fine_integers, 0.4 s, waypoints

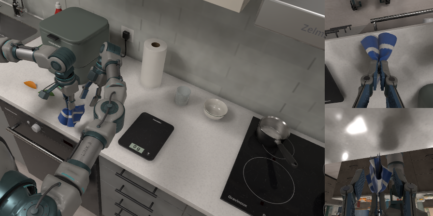R 518 27 126, -54 12 -83, -21 -98 -1, 50. L 439 49 148, 2 1 -100, 20 98 1, 4. Base. Camera -93 -518 931, 66 24 -71, 46 -88 14
51847,2745,12637,-29289,3079,8839,5013,43855,4904,14840,3211,31029,197,368,0,0,0

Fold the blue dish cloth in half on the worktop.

52190,1768,12233,-28496,4722,9674,5013,44050,4838,14820,5345,32160,309,633,2,16,-1
